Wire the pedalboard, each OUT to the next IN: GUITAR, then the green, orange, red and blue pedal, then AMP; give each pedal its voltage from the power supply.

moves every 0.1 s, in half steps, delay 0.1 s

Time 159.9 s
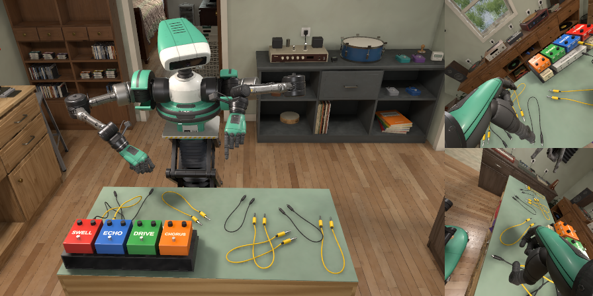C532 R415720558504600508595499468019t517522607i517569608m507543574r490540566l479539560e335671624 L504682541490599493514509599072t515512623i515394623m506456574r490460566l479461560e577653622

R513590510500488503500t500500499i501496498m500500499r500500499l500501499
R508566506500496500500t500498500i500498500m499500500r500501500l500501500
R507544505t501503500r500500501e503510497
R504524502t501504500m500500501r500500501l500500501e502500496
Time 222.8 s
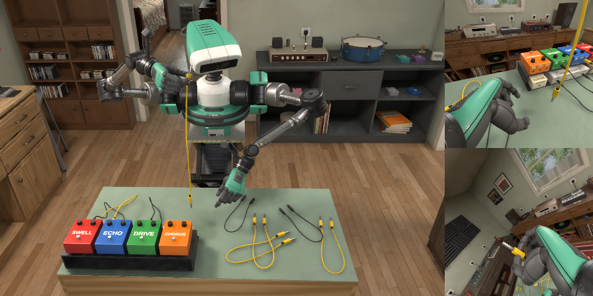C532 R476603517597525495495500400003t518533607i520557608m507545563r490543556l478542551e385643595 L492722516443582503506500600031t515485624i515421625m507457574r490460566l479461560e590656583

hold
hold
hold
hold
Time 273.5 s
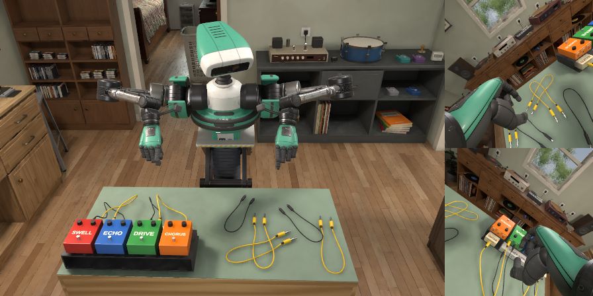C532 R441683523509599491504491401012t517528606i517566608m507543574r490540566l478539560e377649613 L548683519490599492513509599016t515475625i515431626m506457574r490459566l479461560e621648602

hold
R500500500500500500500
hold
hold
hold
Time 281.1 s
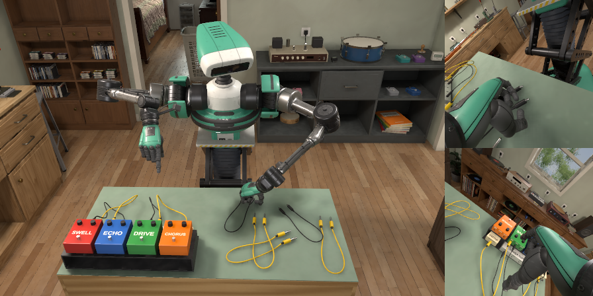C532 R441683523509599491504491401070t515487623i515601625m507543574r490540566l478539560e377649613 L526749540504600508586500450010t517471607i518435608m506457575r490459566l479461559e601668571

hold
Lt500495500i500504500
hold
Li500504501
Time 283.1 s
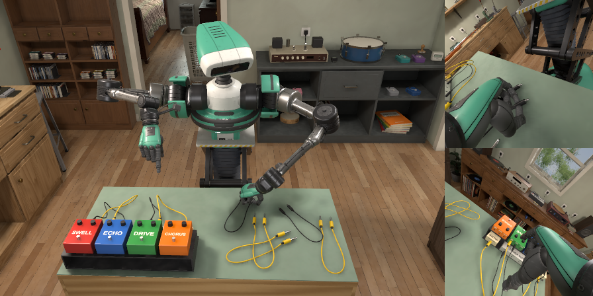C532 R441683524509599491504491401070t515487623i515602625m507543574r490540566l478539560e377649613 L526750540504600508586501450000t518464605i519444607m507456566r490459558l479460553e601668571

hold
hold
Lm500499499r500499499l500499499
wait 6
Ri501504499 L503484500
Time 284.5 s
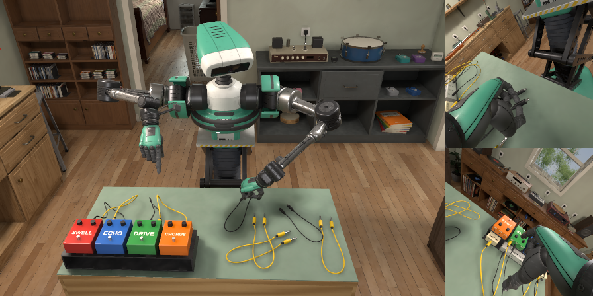C532 R441683523509599491505491401072t515488623i515606624m507543574r490540566l478539560e377649613 L526740540505599510589500454000t518464606i519444607m507455563r490457556l478459551e602664572

L491400492526454491500
L491400492530448493500e509466513
L494400492532448494500e511466517
L496402493531448497500e517474523
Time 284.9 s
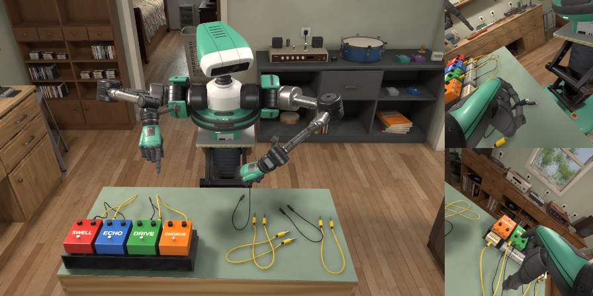C532 R441683523509599491504491401072t515488623i515606624m507543574r490540566l478539560e377649613 L524716540503594534600500491000t518464606i519444607m507455562r490457556l478458551e605655575

L496402493533448501500e521486524
L499402493532448504500e523490527
L500404494532448507500e527492532
L500402494529448509500e532500538
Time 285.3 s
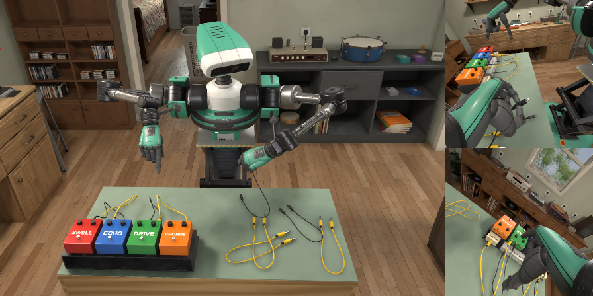C532 R441683523509599491504491401072t515488623i515606624m507543574r490540566l478539560e377649613 L523694539484584552596500530000t518464606i519444607m507455562r490457556l478458551e610652581

L500400494529448512500e532500541
L500402497529448515500
L497396497527448519500
L497396497524448522500
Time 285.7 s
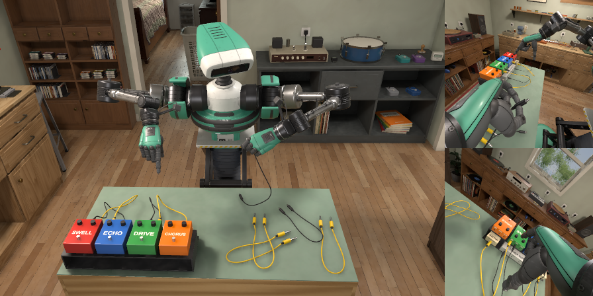C532 R441683523509599491504491401072t515488623i515606624m507543574r490540566l478539560e377650613 L522672538454569555577501564000t518464606i519444607m507455562r490457556l478458551e616652590

L500394497522448523500
L502394499521448524500e524492550
R503502500502500499500t500502501i500498501 L500396500519448526500
R517510499502500496500 L500392503515448527500
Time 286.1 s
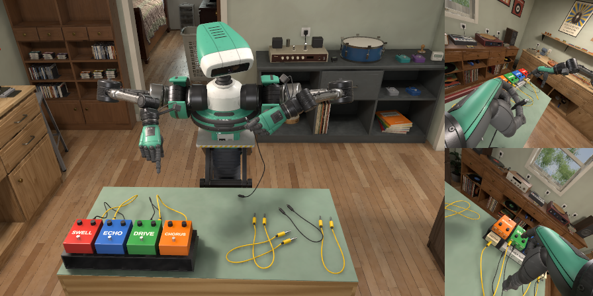C532 R441682523510599492505491400072t515488623i515605624m507543574r490540566l478539560e377649613 L520649537424551541547500588000t518464606i519444607m507455562r490457556l478458551e621651600

R534526497502502490500t500506502i500498501 L500394503512448529500
R553538494503502485500t500506501i500498500 L495400491508452528500
R566550491504502480500t500511502i500492502m500500499r500500499l501500499 L488414476505460525500e496472511
R579560488505502478500t500501500i500499500m499500500r500501500l501500500 L484436469504470520500
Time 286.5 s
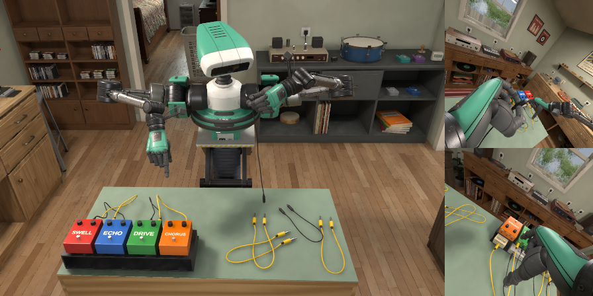C532 R452690522519598494503493400059t516496625i515598626m507543574r490540566l479539559e379648608 L519627534406533513515501599000t518464606i519444607m507455562r490457556l478458551e623648606

R586566487504504473500t500503499i500497499r500501500e525490450 L486456468502478514500
R593570486504504473500i500496498m500500501r500500501 L490476467501486507500
R596568487504504473500t500505500i500494499 L491490468
R597570488502504472500t500505500i500492499 L491500468
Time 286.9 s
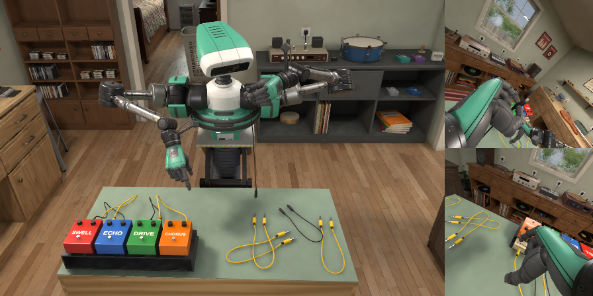C532 R472704520537593497499497400052t516499624i515591625m506543574r490540566l479539560e386647595 L516621527404526503504501600000t518464606i519444607m507455562r490457556l478458551e620643604

R593568486502504472500t500508500i500495500 L493500470
R583560490502502475500t500511500i500495500 L493498470
R572552492500502479500t500511500i500494500e535532452 L493498470
R556540495501502483500t500504500 L491500471
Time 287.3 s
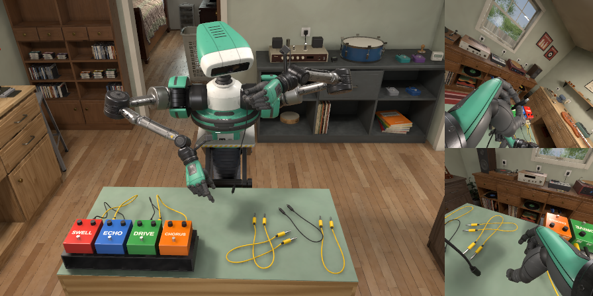C532 R489716518551586498497500400040t516509624i515585625m506543575r490540567l479539560e392653585 L515621521404526504504501600000t518464606i519444607m507455562r490457556l478458551e618641600

R539528496500502487500t500503500i500496500 L492498472501500502500
R520514499499502493500t500505500i501493500m500500499r500500499 L496498483
Rt499500500i500499500m500500499 L498498494
Rt500504500i500495500
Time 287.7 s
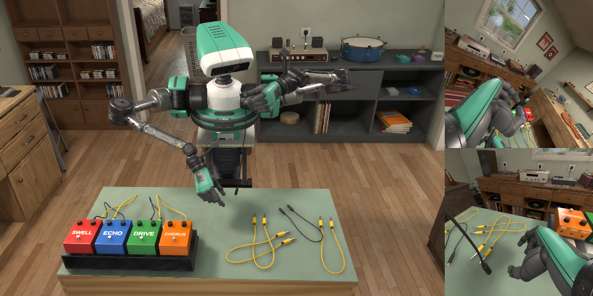C532 R496721517557582498496500400030t515515625i516577625m506543574r490540566l479539560e396658579 L513621516403526504504500600000t518464606i519444607m507455562r490457556l478458551e615640596

Rt500499500i499502500m500500501
Rm500500501
hold
R499500498
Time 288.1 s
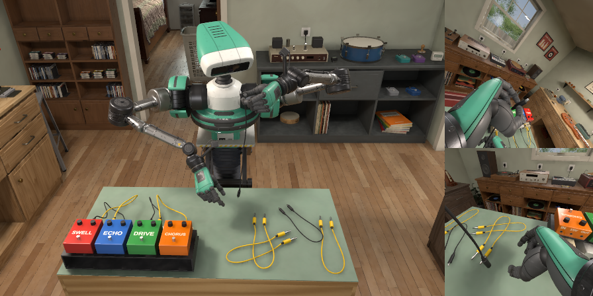C532 R496721517557582498496500400031t515515625i515578625m506543574r490540566l479539560e396658579 L513621516403526504504500600000t518464606i519444607m507455562r490457556l478458551e615640596

Ri500501500
R499498498
hold
hold
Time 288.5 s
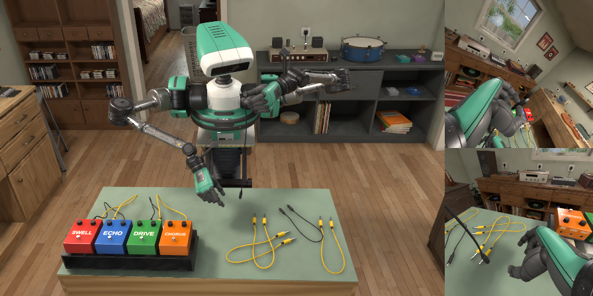C532 R496721517557582498496500400032t515514625i515579625m506543575r490540566l479539560e396658579 L513621516403526504504500600000t518464606i519444607m507455562r490457556l478458551e615640596

R500500500
hold
hold
hold
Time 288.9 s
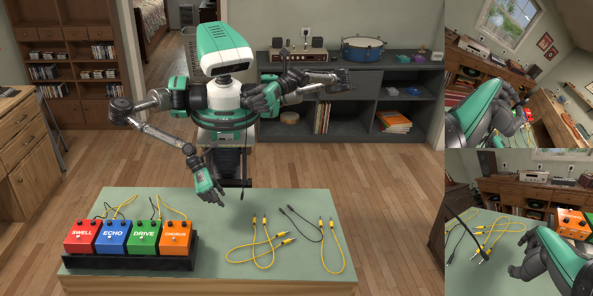C532 R496721517557582498496500400032t515514625i515579625m506543575r490540566l479539560e396658579 L513621516403526504504500600000t518464606i519444607m507455562r490457556l478458551e615640596

hold
hold
hold
hold
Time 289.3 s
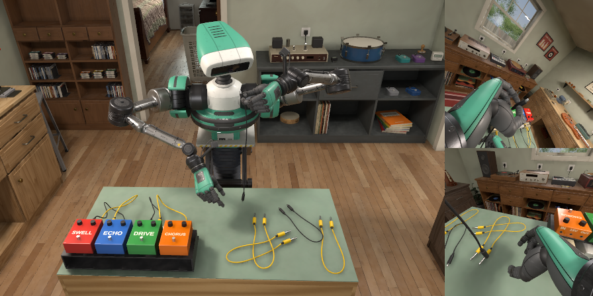C532 R496721517557582498496500400032t515514625i515579625m506543575r490540566l479539560e396658579 L513621516403526504504500600000t518464606i519444607m507455562r490457556l478458551e615640596

hold
hold
hold
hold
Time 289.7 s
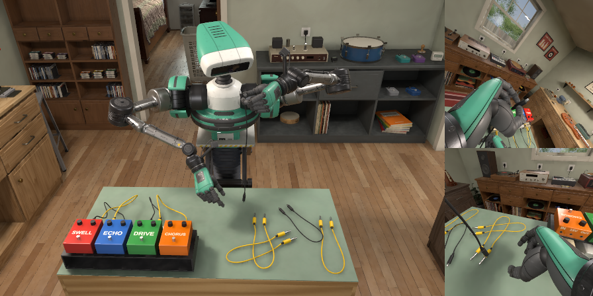C532 R496721517557582498496500400032t515514625i515579625m506543575r490540566l479539560e396658579 L513621516403526504504500600000t518464606i519444607m507455562r490457556l478458551e615640596

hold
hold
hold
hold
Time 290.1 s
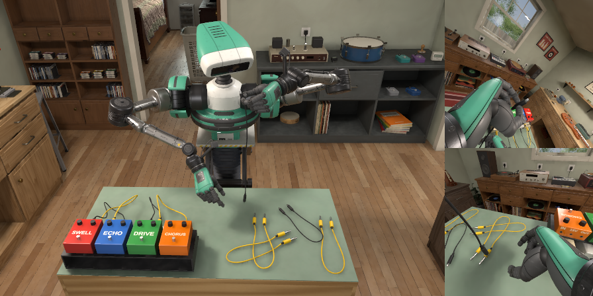C532 R496721517557582498496500400032t515514625i515579625m506543575r490540566l479539560e396658579 L513621516403526504504500600000t518464606i519444607m507455562r490457556l478458551e615640596

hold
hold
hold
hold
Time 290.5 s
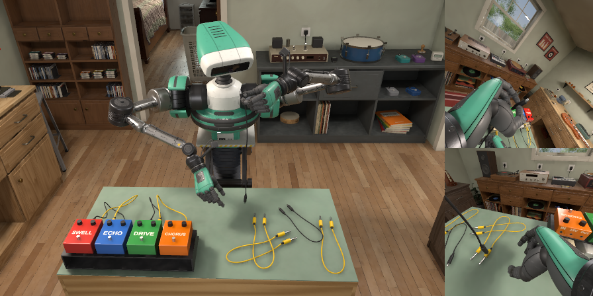C532 R496721517557582498496500400032t515514625i515579625m506543575r490540566l479539560e396658579 L513621516403526504504500600000t518464606i519444607m507455562r490457556l478458551e615640596

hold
Li502507496
hold
hold
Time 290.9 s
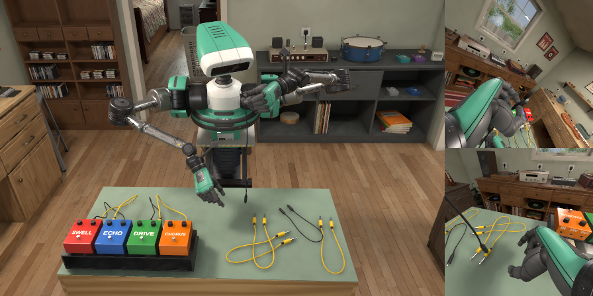C532 R496721517557582498496500400032t515514625i515579625m506543575r490540566l479539560e396658579 L513621516403526504504500600000t518464606i519444607m507455562r490457556l478458551e615640596

hold
hold
hold
hold
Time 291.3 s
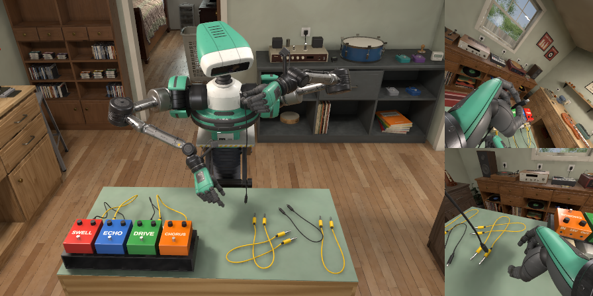C532 R496721517557582498496500400032t515514625i515579625m506543575r490540566l479539560e396658579 L513621516403526504504500600000t518464606i520444607m507455562r490457556l478458551e615640596

hold
hold
hold
R518500503497500503500t500502500i500498500
R539500506495500504500t500505500i501495500m500500499
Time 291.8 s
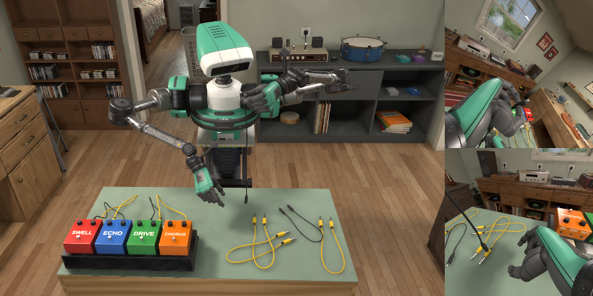C532 R496721517557582498496500400032t515515625i515579625m506543575r490540566l479539560e397658578 L513621516403526504504500600000t518464606i520444607m507455562r490457556l478458551e615640596

R560500509494500505500t500502500i500498500m500500499
R569500507494502505500t500505500i500495500m500501500e553502460
R565500505t500502500i500498500m500500501e551500464
R551500501t500512498i501488498m500500499r500500499l500500499e545504472
